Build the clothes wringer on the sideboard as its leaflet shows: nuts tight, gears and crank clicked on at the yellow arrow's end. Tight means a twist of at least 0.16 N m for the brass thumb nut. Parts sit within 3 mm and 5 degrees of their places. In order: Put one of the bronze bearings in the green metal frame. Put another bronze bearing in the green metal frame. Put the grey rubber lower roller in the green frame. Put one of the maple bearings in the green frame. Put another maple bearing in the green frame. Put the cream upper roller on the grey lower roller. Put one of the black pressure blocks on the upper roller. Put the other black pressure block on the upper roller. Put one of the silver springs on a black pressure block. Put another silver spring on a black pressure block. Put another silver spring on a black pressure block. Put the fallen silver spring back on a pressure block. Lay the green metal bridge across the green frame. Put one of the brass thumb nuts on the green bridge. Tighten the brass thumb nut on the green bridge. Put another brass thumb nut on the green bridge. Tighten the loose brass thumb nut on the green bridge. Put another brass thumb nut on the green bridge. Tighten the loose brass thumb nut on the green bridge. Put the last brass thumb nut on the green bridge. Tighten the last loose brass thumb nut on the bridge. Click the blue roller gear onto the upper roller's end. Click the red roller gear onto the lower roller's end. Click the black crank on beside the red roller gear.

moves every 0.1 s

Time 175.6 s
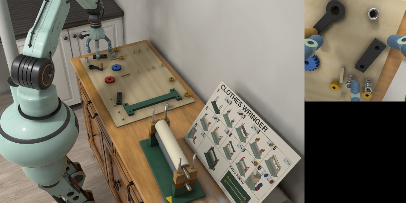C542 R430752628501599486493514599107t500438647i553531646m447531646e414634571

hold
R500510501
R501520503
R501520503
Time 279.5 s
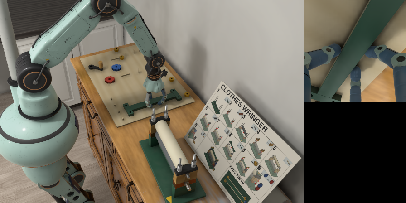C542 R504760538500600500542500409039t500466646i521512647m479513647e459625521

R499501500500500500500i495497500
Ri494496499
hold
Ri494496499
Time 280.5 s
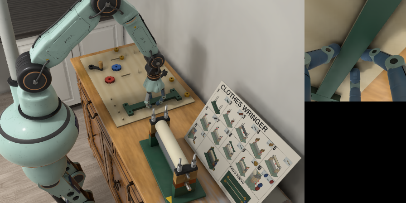C542 R504761538500600500542500409033t500466647i512510646m479512645e459625521

Rt500529488i470480476m530483482
Ri477480480m521487487
Rt500529488i485479486m511487493
Rt500527488i487479486m509487493
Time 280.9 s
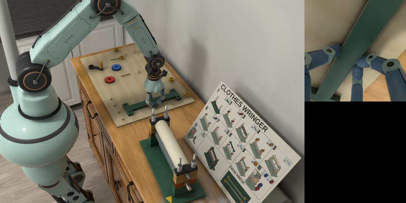C542 R504761538500600501543501410021t500467646i502509643m491509641e459625521

Ri487478486m508486493
hold
Rt500528488i488477486m508486493
R499500499
R499493499i489476486m507486493
R500483499
R501466498i491475486m507486493
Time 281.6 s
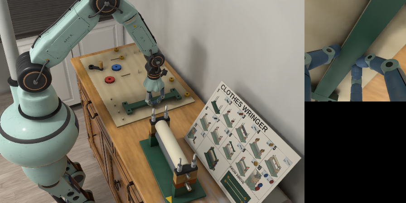C542 R503758537500600500542500409021t500467646i502509643m490509641e458623520

R501452493500498500500
R498449480500492500500t500529487i493475487m506486494
R495454466500486500500
R494459455500482500500i494474487m505486494
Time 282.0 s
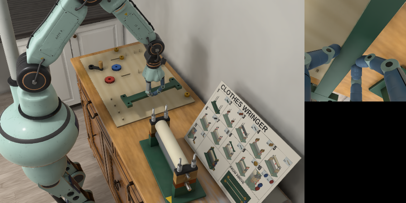C542 R503738529501600500552500415021t500467646i502508643m490508641e446610513

R493461449500480501500
R494462447499478501500i495474488m504486495
R495463448499478500500
R496463448500478500500
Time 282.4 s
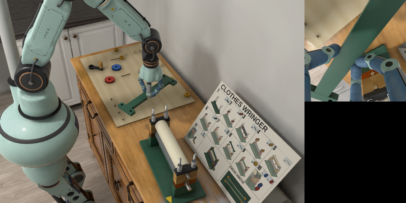C542 R500722507501600500576500435021t500466646i502508643m490508642e434601501

R499463447500477501500i495475488m503485494
R505465445499475501500
R511469443499474500500t500531486i496475489
R518472443499473500500
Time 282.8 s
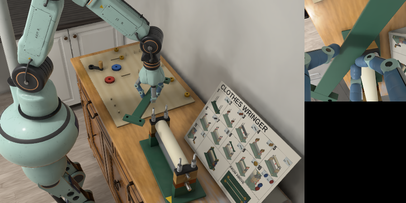C542 R501707483500600501594500467021t500466646i502507643m489507642e428598494

R524476445499472500500m502484494
R530479445499470500500
R532483447499471500500i497476490m501484494
R531488453499474500500
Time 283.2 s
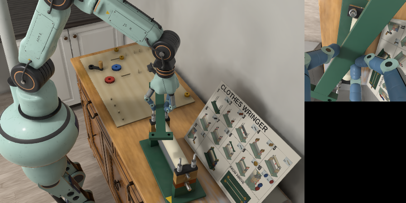C542 R513698460500600501600500510021t500466646i502507643m489507642e436603485

R527495461499478500500
R517510475500485500500
R508522487500493500500
R503523495499497499500
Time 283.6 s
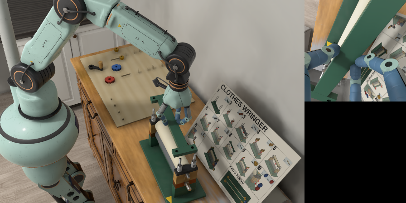C542 R521701448499600501595500533021t500466646i502507643m489507642e445610478

R501517499
R500508501
hold
hold
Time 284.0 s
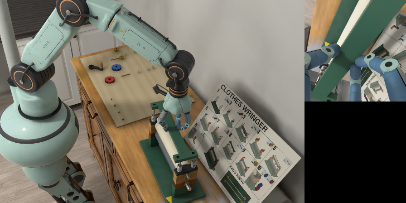C542 R521706448501600500594499534021t500466646i502507643m489507642e446611478

Ri498477491m502484495
R500498501500500501500
R501498504498497501500
R502498506497495501500
R502498505498496501500
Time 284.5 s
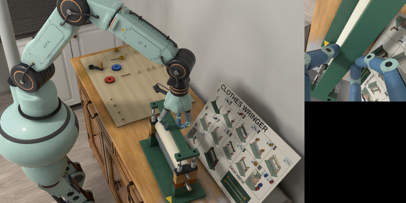C542 R522706449499600498593501537021t500466646i502507643m489507642e447611479

hold
hold
hold
R499502500
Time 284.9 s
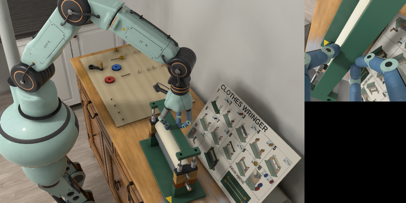C542 R522706449499600497592502539021t500466646i502507643m489507642e447611479

R499505499499500499500
R500505499t500532485i499477492
R501502499
R499501500
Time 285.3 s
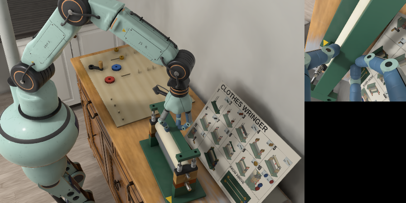C542 R522708449500600497592501539021t500466646i502507643m489507642e447611479

R497501501
R499501501
R501500501
R500500500
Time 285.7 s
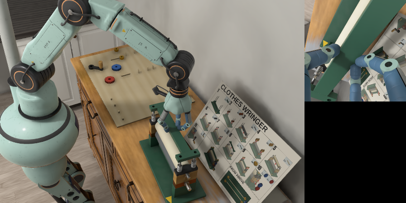C542 R522709449500600497592501539021t500466646i502508643m489507642e447611479

R499500498
R499500499
R500501501
hold
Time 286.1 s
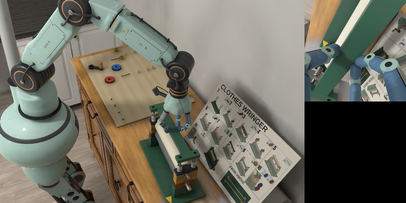C542 R522710449500600497592501539021t500466646i502508643m489507642e448611479

R500499501
hold
hold
R499506499
R499512499
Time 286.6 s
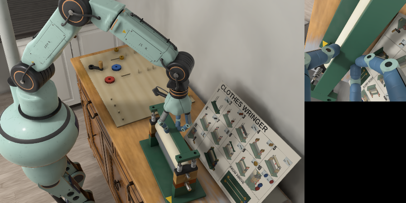C542 R522711449500600497592501539021t500466646i502508643m489507642e448611479

R501510499
R501504500
R499501501
R498501501
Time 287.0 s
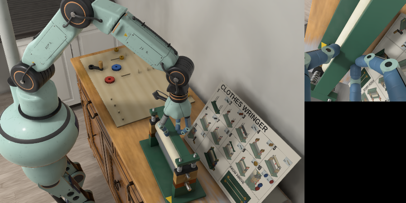C542 R522714449500600497592501539021t500466646i502508643m489507642e449612479

R500501501
R501500501
R500499500
R499500498
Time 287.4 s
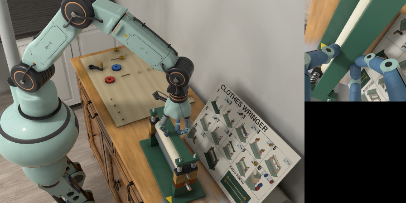C542 R522715449500600497592501539021t500466646i502508643m488507642e449613479

R499502498
R500504500501501500500
R500503501
R500500501500500500500
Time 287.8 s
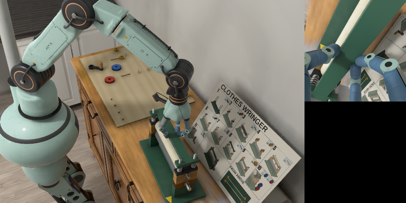C542 R522717449500600498593501538021t500466646i502508643m489507642e450613478

hold
hold
R500500500t500525490i497483494m504491496
Rt500509498i499495499m501496499
R499500500t500499500i501500500m499500500
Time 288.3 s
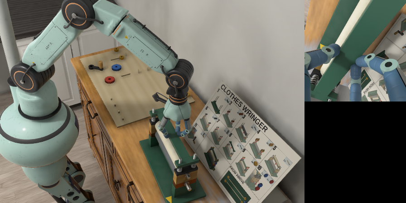C542 R522717449500600497592501538022t500465647i502508644m489508642e450613478

Rt500497500i503501500m497501500
Rt500495500i505502500m495502500
Rt500487500i528512502m480510503
Ri535515501m476512503
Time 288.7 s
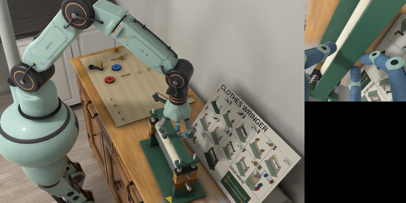C542 R521717449500600497592501538045t500456647i516514645m478513644e450613478

Rt500496500i528510501m483509503
Rt500505500i512503501m493504502
Rt500509500
Ri498498501
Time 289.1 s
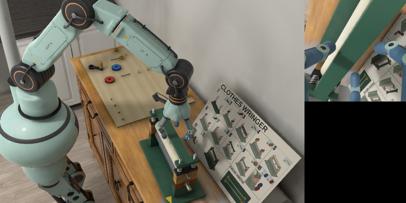C542 R521717449500600497592501538065t500459647i535521646m466520647e450613478

hold
Ri499499500
hold
R500499500
hold
R500499500
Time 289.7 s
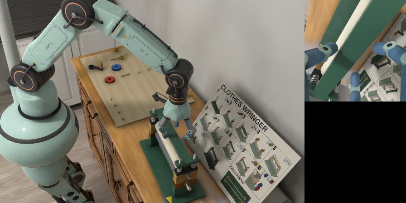C542 R521716449500600497592501538062t500461647i534520646m466520647e450613478

hold
hold
R501486500
R501471501
R499464505500499500500
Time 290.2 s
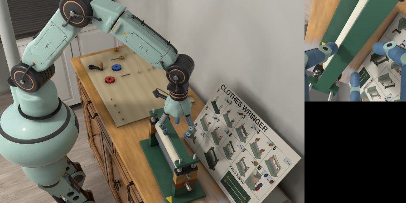C542 R522710449500600497592501538062t500461647i534520646m466520647e448611479

R496467511500498500500
R492480524500496500500
R486495537500494500500t500501500i499499500m502499500
R482504548500492501500m501499500
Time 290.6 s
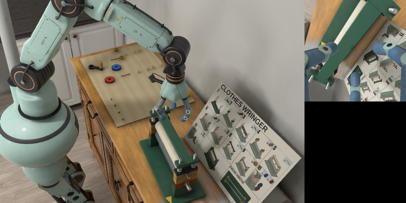C542 R518701460501600497590501544062t500461647i534520646m466519647e441605485

R480508554500490501500
R480511558501489501500t500501500m501500500
R481512559501490501500m501499500
R480511559501490500500t500505499i495497499m506497499
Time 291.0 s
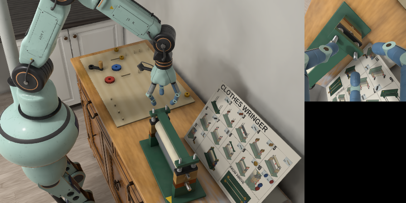C542 R510706484500600497582502557060t500462647i533519646m468519647e434601494

R479511559501490500500t500501500i499500500m501499500
R477512558501490501500t500505499i495497499m505497499
R477512556501490501500t500500501i500500501m499501500
R478512556501490501500
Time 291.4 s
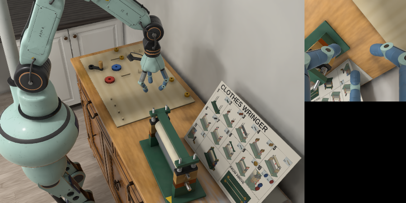C542 R500711510500600497573502569051t500466646i529517646m471517646e429599502

R479511557501490500500t500499500m499501500
R480511559502490500500
R482511559502490501500t500501500i499499500
R482512558501490501500
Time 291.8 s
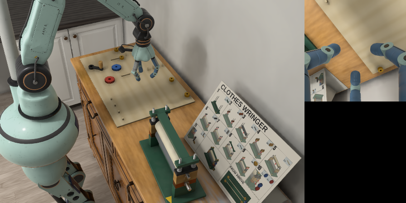C542 R491716535500600498561502579054t500465646i530517647m470518646e428599511

R481512559501490501500i498499499
R480511558501490500500t500501500i499500500m501499501
R479511558501490500500m499500500
R479512558502489501500m501499500
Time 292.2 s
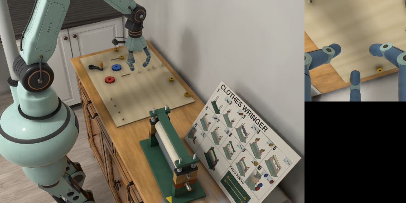C542 R482721560501600497549502587052t500467647i529517647m470517647e429603522

R480512558502490501500t500501500i499499500
R480512557501490500500t500505499i494497499m506497499
R480513557501490500500t500502500i498499500m502499500
R481513557501490501500t500504499i495497499m504498499
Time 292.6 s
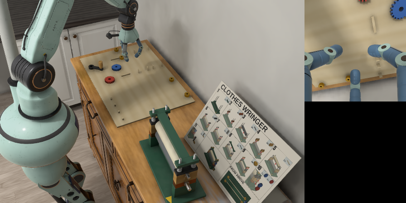C542 R474726585501600498534502594045t500470646i526515646m473515646e429608535

R481512558501490501500t500499500i501500500m500500501
R480512559501490500500
R479512559502490500500t500499500
R479514560502490500500i501500500
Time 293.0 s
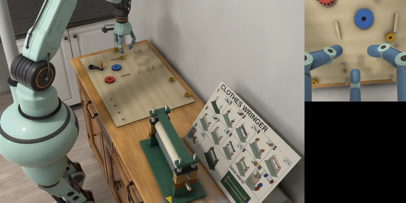C542 R465731611500600498520502598045t500469646i526515646m473515647e429618550

R479514559501490500500i499500500m502499499
R480514558501490500500t500503499i495497499m506496498
R481514557501490500500t500499500i500501500m501499499
R484514552501491501500t500504499i495497498m505497498
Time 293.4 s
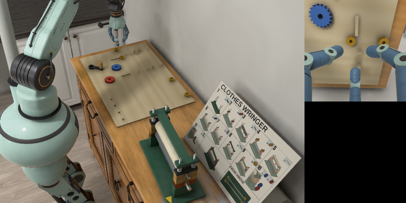C542 R456737636501600498505502600040t500471646i524514646m477513646e426633566

R486516546501492501500t500498501i501500501m499501501
R491524531502494500500t500503499i495497499m504498499
R496531517t500499501i502501501m497502501
R500527506501499500500
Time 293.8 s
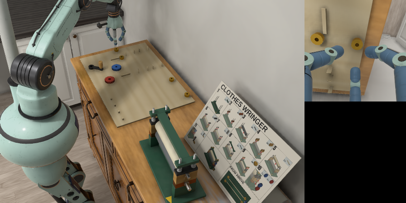C542 R452747650500600499496501600037t500472646i522513646m478513645e424649576

R501519501t500499501
R501509500
R500503500
hold
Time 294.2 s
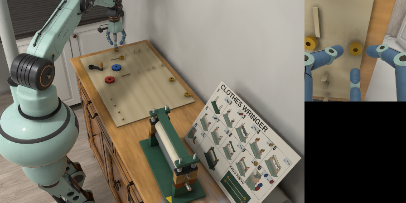C542 R452752651500600500495500600042t500471647i525514646m475515646e425653577

hold
R499510500
R499521500
R499521500
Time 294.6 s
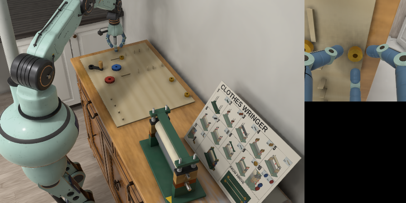C542 R451758651500600499495500600042t500471647i525514646m475515646e425655578

R500514500t500506500i495497500m504497500
R500507500t500512500i490494500m509494500
Rm510494500
Rt500503499i496498499m503498499
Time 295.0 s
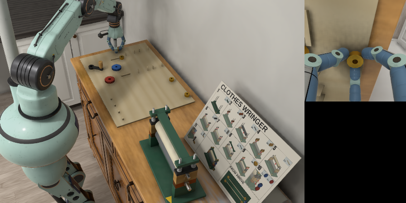C542 R451760651500600500495500600023t500481647i517510647m483510646e425657579

Rt500507497i491495496m509495496
Rt500510495i488493493m512494494
hold
hold
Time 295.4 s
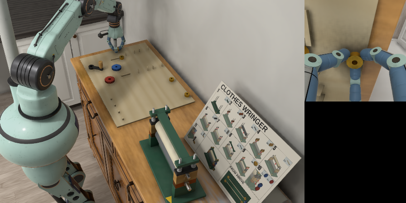C542 R451760651500600500495500600020t500482646i515509645m484509645e425657579

Rm510494495
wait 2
R500491499
R501482496
R503478483500499499500
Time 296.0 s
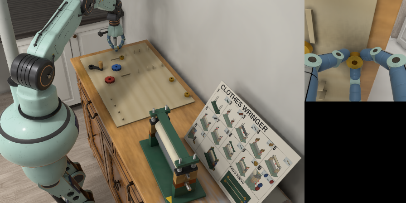C542 R451757650500600500495500600020t500482646i515509645m484509645e425654578

R505477468500497500500
R507478454500496500500i489494494m511493494
R509481445500496500500t500510495i487493493m513492493
R510482441499496500500t500512494i485492492m515491492
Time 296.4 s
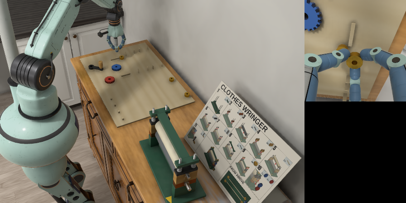C542 R454748632501600501490499600020t500482646i515509645m484509645e426634566

R511480439499496500500
R511480439499496501500t500512495i485491492
R510480439499496501500
R509480440499496500500
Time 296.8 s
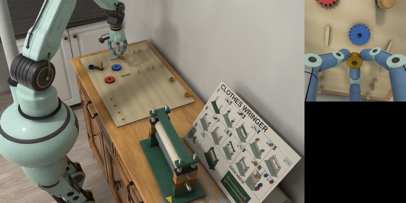C542 R459739605500600501484499599019t500482646i514508645m484509645e427617549

R509479440499496500500
R510479440498496500500
R512480440498496500500
R513480440499495500500
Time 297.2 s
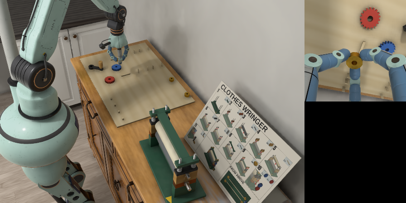C542 R463730579501600501478499598019t500482646i514508645m484509645e425605532

R512480439499495500500
R511481439499496500500
R511481440499496500500
R511480439498496500500
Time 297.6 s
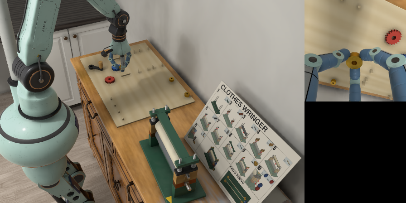C542 R467722553501600502472499596019t500482646i514508645m484509645e419597515

R512481438498496500500t500512494i486493492m516491491
R514483439499496500500
R517485440499495500500
R520485440498495500500
